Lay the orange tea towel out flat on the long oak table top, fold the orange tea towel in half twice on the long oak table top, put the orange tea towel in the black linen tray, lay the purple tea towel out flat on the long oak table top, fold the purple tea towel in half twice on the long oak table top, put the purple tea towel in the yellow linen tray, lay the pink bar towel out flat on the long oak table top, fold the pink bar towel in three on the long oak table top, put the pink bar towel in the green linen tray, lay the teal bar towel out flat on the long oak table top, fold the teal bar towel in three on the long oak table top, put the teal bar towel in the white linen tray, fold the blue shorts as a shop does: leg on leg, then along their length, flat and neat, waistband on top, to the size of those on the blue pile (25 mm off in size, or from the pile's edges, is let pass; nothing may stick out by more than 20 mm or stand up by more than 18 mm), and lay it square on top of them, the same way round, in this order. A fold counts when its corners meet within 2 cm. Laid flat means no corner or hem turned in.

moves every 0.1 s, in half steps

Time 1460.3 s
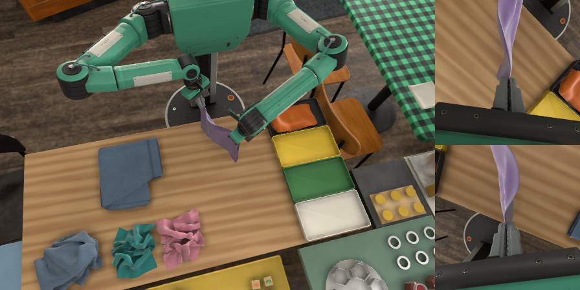C566 R494767408522597486430506429002e395701392 L530766374485596522570495571003e607697421

R481496510502476498500 L516496538502476498500
R481496512502476498500 L516496538502476498500
R481496512502474498500 L518494538502474498500e528484523
R481498510502474498500 L518494542504474498500
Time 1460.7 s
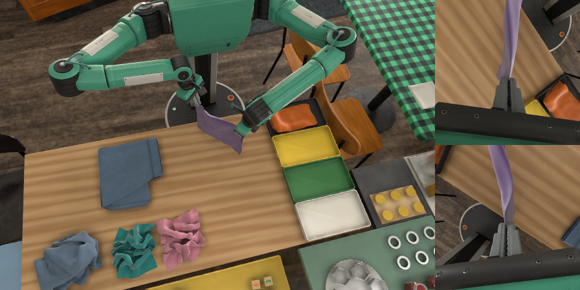C566 R490766410525596492445508417002e386703397 L533765382482596521556492583003e614694427

R487498513504474496500 L511498549506476499500
R492500515508474499500 L504500557508476499500
R495502514510474499500 L502502560508474499500
R495500512508474499500e489506507 L502502560510474499500
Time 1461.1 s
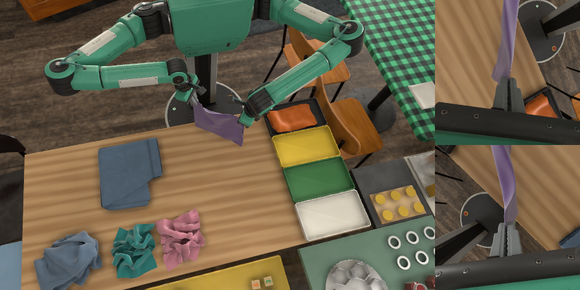C566 R488767412527596503462514409002e382706400 L534766393479595522539487591003e620692432

R495500514508474499500 L502500559510474499500
R494500516508474499500 L500500558510474499500e518486520
R495500514508476499500 L500500560508474499500e518486522
R495500514510474499500 L500498560508474499500
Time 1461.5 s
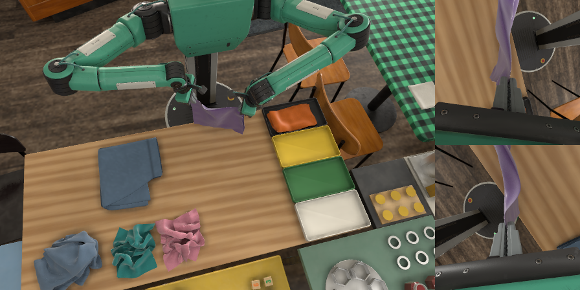C566 R486767415526595514480520404002e380708401 L534766406476594524520481596003e625689437

R494500516510474499500 L502498560510474499500
R492500515508474499500 L502502560510474499500
R492500515508474499500 L502502560510474499500
R492498515510474499500 L500498560510474499500e516488524
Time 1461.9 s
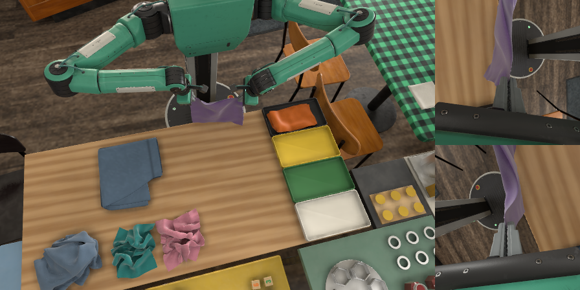C566 R485767418524594526499527404002e379710401 L535766418471592526501473596003e630688442

R493498513510474499500 L500498560510474499500
R491500511508474499500 L500498558508476497500
R491500513508474499500 L500500558508476499500
R490502515510476499500e507504495 L498502558510476499500
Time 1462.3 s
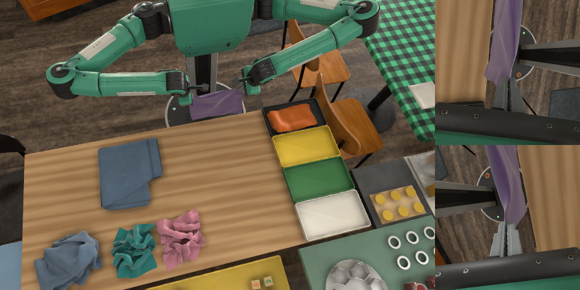C566 R483767420519591536518533407002e380712400 L534767431468591526483467593002e633685447

R494508523510484501500 L497510550512484501500
R495516530510494503500 L494516542512494501500
R493522533512500503500 L492520535512500503500
R490524535514500503500 L490520535512500503500
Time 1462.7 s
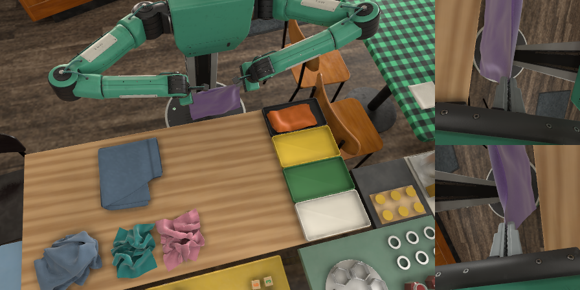C566 R482771426515588545521541411002e381714399 L533770439465588532479459589002e635687448

R490522535512500503500 L492522537512500503500e497518486
R493524533512500503500 L495524534512500503500e495518485
R494534522510500501500 L496536522512500503500e496530481
R497546508510500503500 L497548510510500501500
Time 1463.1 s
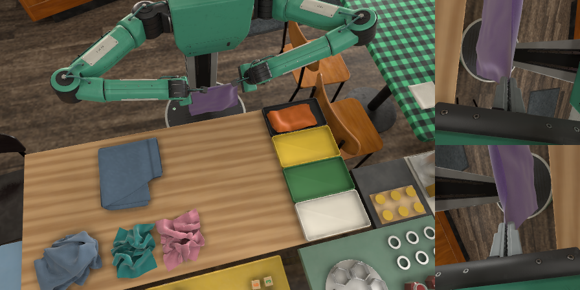C566 R480778432514584552520549415002e380719399 L532777445463584540480451585002e634692444

R500548500510500503500 L500552502508500501500
R500546500508500503500 L502548500508500503500
R500528502 L502528500
R500508504500500500500 L500508502
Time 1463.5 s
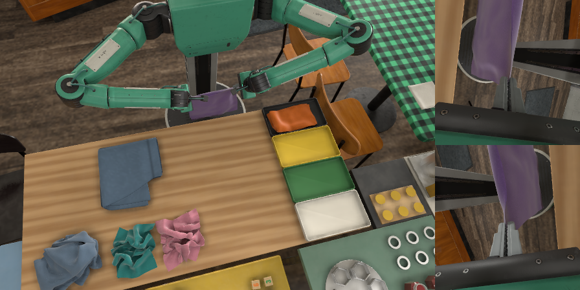C566 R480786431513582556519553417002e382724398 L532785444462582544481447583002e633699441

R500498504
hold
hold
hold
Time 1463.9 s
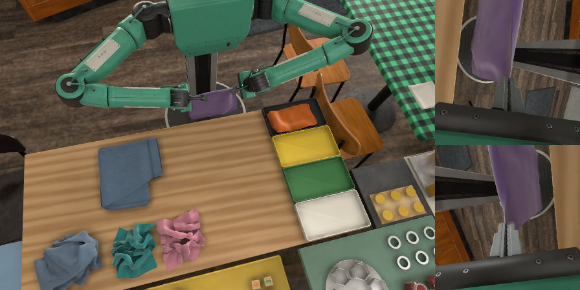C566 R480786431513582556520553417002e382724398 L532785444462582543481447583003e633699441

hold
R502498502 L500500500
hold
R500498500
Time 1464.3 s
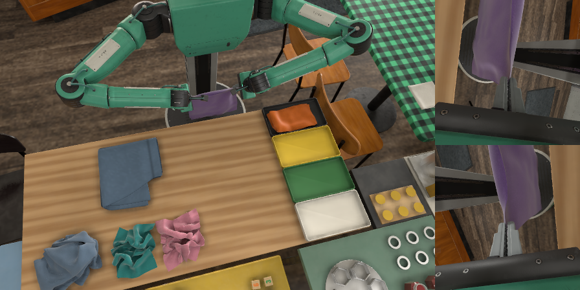C566 R480786431513582556520553417002e382724398 L532786444462582543481447583002e633699441

L500498502
R500498502
hold
hold
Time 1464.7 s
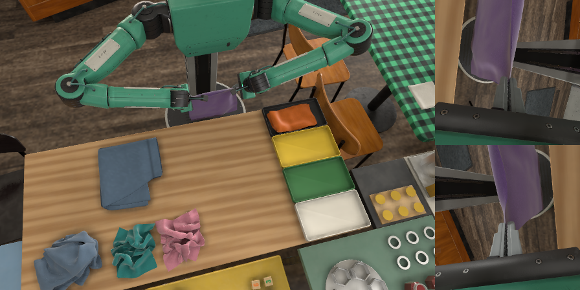C566 R480786431513582556520553417002e382724398 L532785444462582543481447583002e633699441

hold
hold
hold
hold
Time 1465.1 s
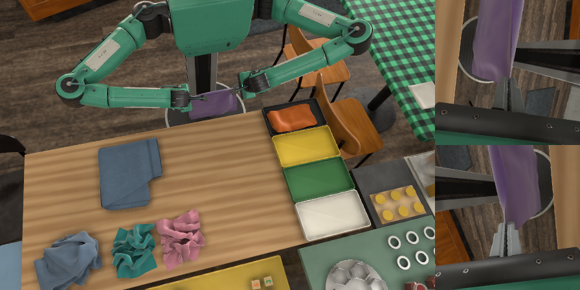C566 R480786431513582556520553417002e382724398 L532785444462582543481447583002e633699441

hold
hold
hold
hold
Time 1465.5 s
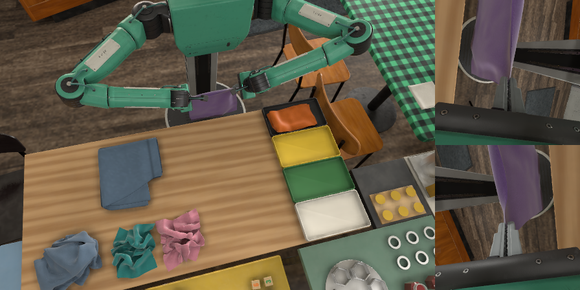C566 R480786431513582556520553417002e382724398 L532785444462582543481447583003e633699441

hold
hold
hold
hold
hold
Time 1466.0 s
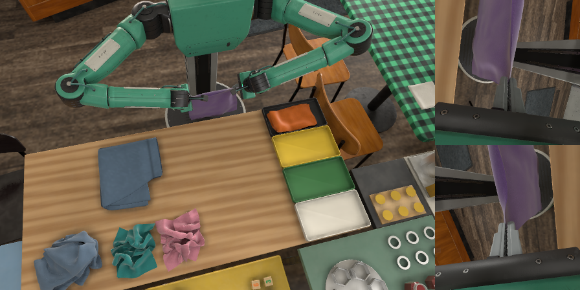C566 R480786431513582556520553417002e382724398 L532785444462582543481447583002e633699441

R503506488502500500500 L505508486502500500500
R509516473 L509516473
R510520465 L510520465
R510520465e517504490 L510520463
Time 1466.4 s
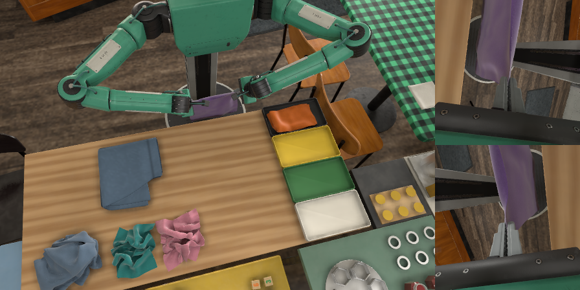C566 R481789426513581557520554418002e383726397 L533788439462581544481446582002e633703440

R508518465500500500500e517502490 L509516467
R508518465 L509514469500500500500e493512491
R509518467 L507516467502500500500e491512487
R509520467502500500500 L508520465
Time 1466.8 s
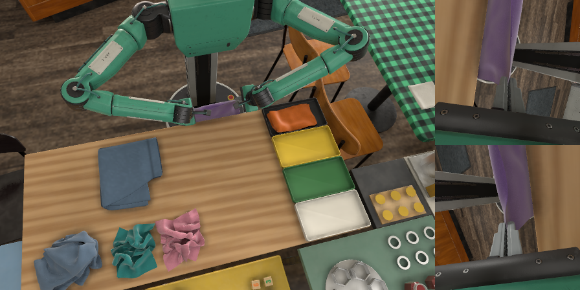C566 R483793418513581557520554418002e386727395 L535792431462581545481446582003e632705438

R510520463 L510520463
R510518463 L512520463500500500500
R510518463500500500500 L512520463502500500500
R512518463502500500500 L512520463
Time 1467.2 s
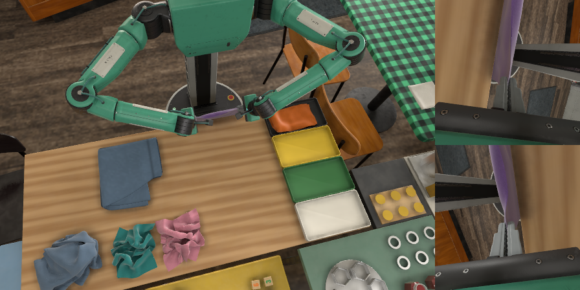C566 R485798410513581558519555419002e390729393 L537797422462580546481445581003e631710436

R512518461 L510518463502500500500
R512518463502500502500 L508516463
R510518463 L510516463
R508516461 L510516461500500500500
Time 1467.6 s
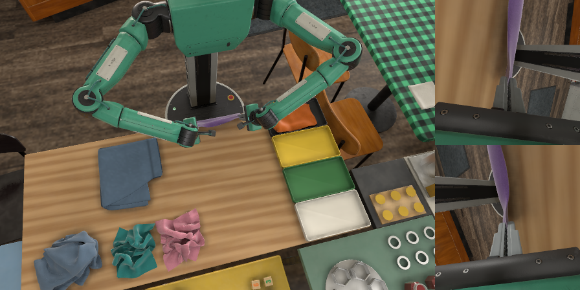C566 R488802401512580559519557420002e395732391 L539801414462580547481444581002e629714434

R506514460500500500500 L510516459502500500500e480516482
R508514461502500500500e525508488 L508516459502500500500
R510516461 L508516457502500500500
R514514459502500500500 L508516457
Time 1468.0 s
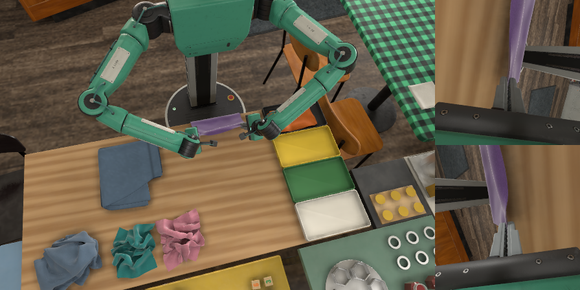C566 R489805392512579560519558421002e399733389 L541805404462579548482442579003e625717430

R514514459 L510516459502500500500
R510512457502500500500 L510512457502500500500
R508512457502500502500 L512512457502500500500
R508512457502500502500 L512514459502500500500
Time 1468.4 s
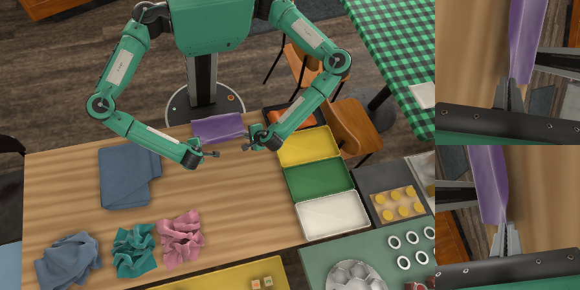C566 R492809382511578562519560422002e406736387 L543808395462578550482441578003e621721427

R510512457502500500500 L510514459502500500500
R510514459502500500500 L510512459502500500500
R510514461502500500500 L510512459502500500500
R510514461502500500500 L510512459502500502500
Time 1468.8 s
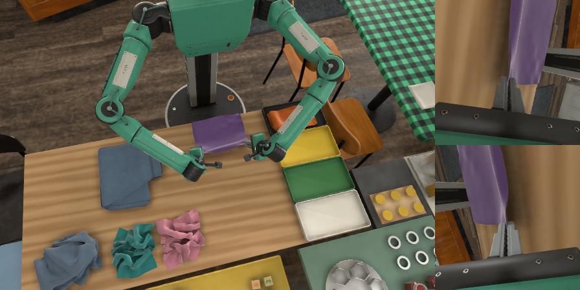C566 R494812373511576564519561423002e413739385 L545811385461577551482439577003e616726424

R510512465 L508512465
R509510471502500502500 L507510473502498500500
R509510475 L506510477
R509510475 L509508475502500500500
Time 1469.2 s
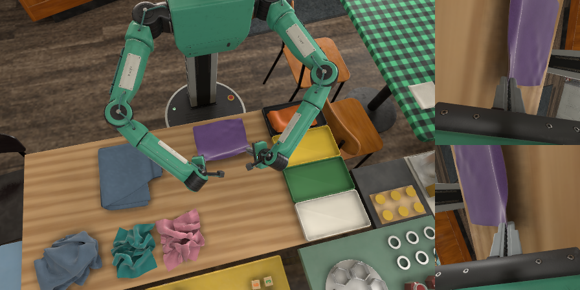C566 R496815365511575565518563424002e420741383 L547814378460575552482438576003e611730421

R509510475502500500500 L509508473
R507510475 L505510474502500500500
R507510475502500500500 L507510475502500500500
R507508475 L507510475502500500500
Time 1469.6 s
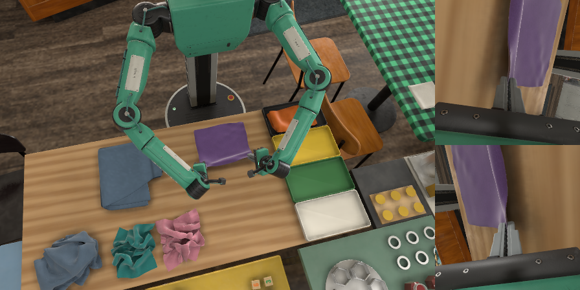C566 R497817359511574566518564425002e427743383 L548816372460574554483436575003e606734419

R507508475 L507510475
R509510475 L504512476
R507512475 L507512475
R506512477 L506514477
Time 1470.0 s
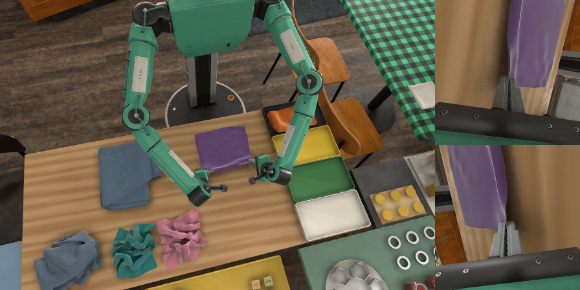C566 R499820353511574566518564425002e434746382 L550819366460574554483436575003e599739417

R503508486 L503508486
hold
hold
hold
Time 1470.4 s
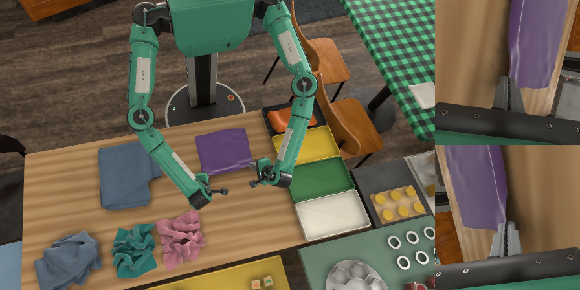C566 R499821351510574566518564425002e437747382 L550820363460574554483436575003e596740416

hold
hold
hold
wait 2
R500496502500500500514 L500498504500500500514
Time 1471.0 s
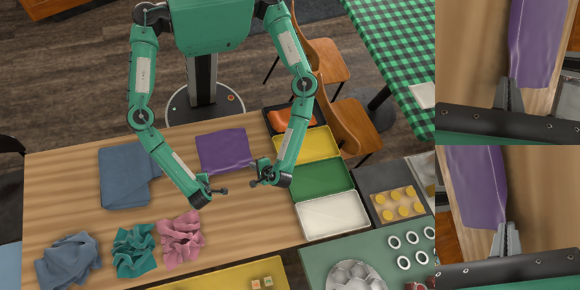C566 R499821351510574566518564425003e437747382 L550820364460574554483436575003e596740416

hold
hold
R500498504
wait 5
R500498504 L500496504
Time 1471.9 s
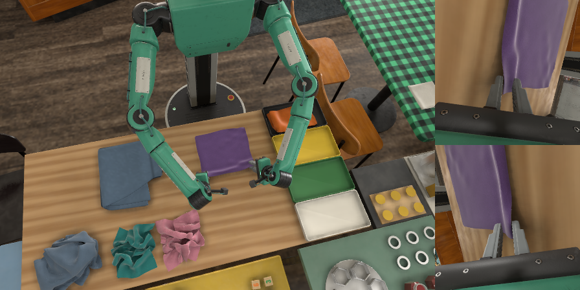C566 R499821351510574566518564425016e437747382 L550820364460574554483436575017e596740416

hold
hold
hold
R500496496 L502498496
R503496488 L505498488
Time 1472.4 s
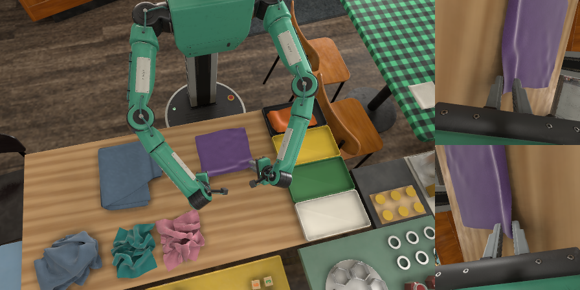C566 R499821351510574566518564425016e438747382 L550820363460574554483436575017e595741416

R506496482 L505498486
R504498482 L504498484
R504496484 L504496484
R504494484 L506494484
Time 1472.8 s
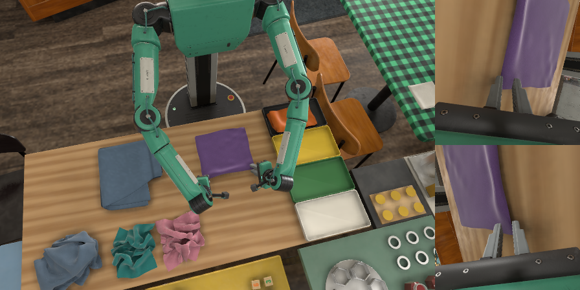C566 R500821346511574566518564425016e444747383 L551820359460574554483436575017e589743414

R506486478496500500500 L506486480496500498500
R507478473490500499500 L509480475490500497500
R509474471488500497500 L509474473488500497500
R507474475488500497500 L509474475488500497500
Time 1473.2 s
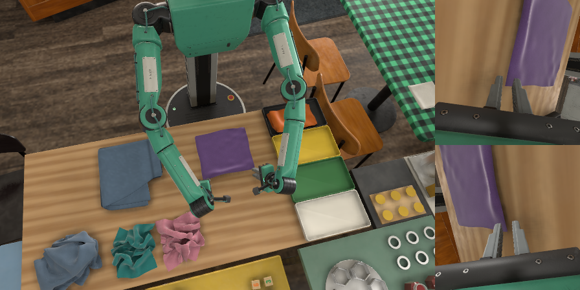C566 R502817340512577562519560422016e449745382 L553817353461577550482440578017e585742413

R500476496486500499500 L500476496486500497500
R494476520484500496500e431466487 L494476522484500496500e573446511
R489476533484500496500e418466492 L494474536484500496500e579440516
R488472541484500496500 L492472541482500496500
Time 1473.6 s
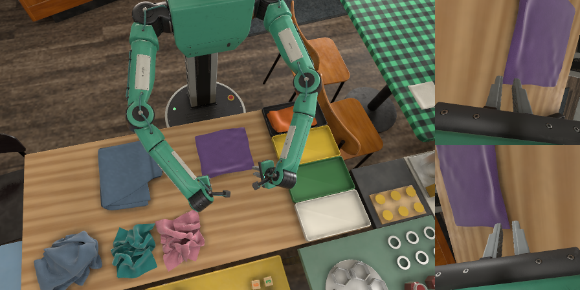C566 R501812341513583554520551416016e436738380 L553812355464583542481449584017e598731415

R487470549480500494500 L489468547480500496500
R487464553477500494500 L487462551476500496500
R487462555477500494500 L487462553474500495500
R489462555477500494500 L489462555476500496500
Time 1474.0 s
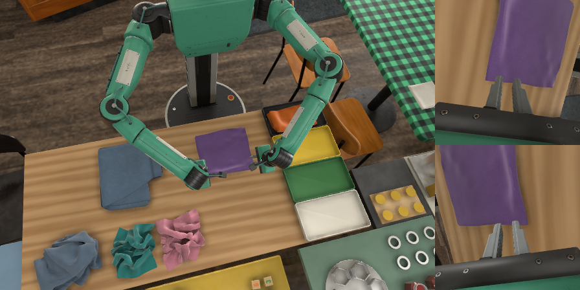C566 R499806352516590539522536409016e416730382 L550805365467590527479465591017e614717422

R489464553477500494500 L489464553476498496500
R487466551477500494500 L489466551477498494500e533440531
R485466551477500494500 L491464551477500494500e525438531
R488472539482500494500e458474516 L494472542482500496500
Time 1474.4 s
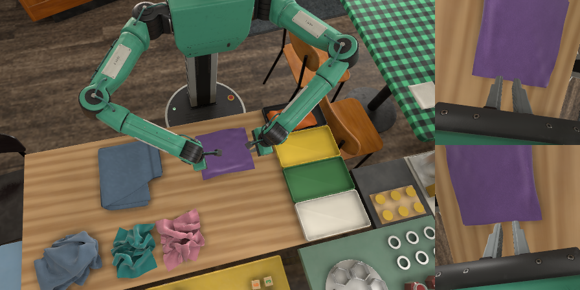C566 R496799363520595522523517404016e402723387 L548798376471595510477483596017e622703430

R496486520 L498486520
R502496504 L500496504
hold
hold
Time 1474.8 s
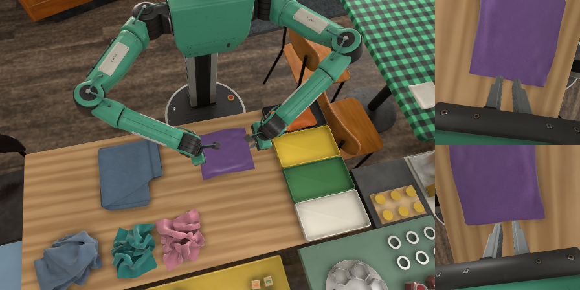C566 R496797365522596519523514404016e399721388 L547796378471595507477486596017e623701431

hold
hold
R498496504 L502498502
hold
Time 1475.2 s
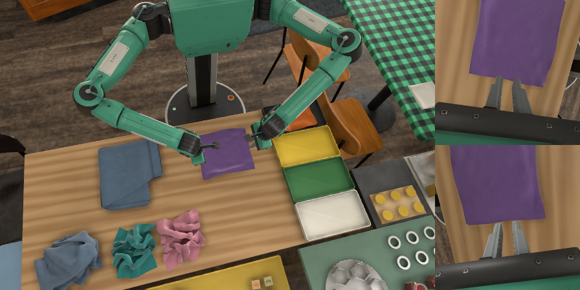C566 R495797365522596519523514404016e399721388 L547796378471595507477486596017e623701431

R500498502
hold
hold
R508498497498486498531 L490500515496486500531
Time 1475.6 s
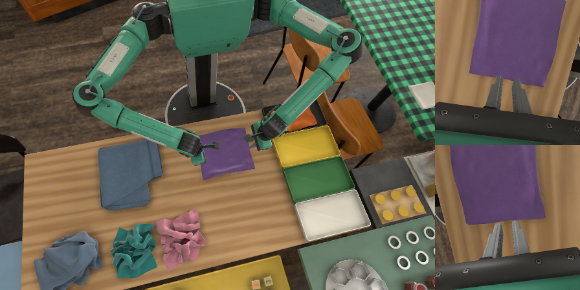C566 R495797365522596519524514404016e399721388 L547796378471595506476486596017e623701431

R515500489497472494500 L481500530494472499500
R519500488497466494500 L480500536492466499500e501478508
R521500488497466494500 L480500536492464499500e505488507
R521500488497466494500 L479502534492464499500e506496505
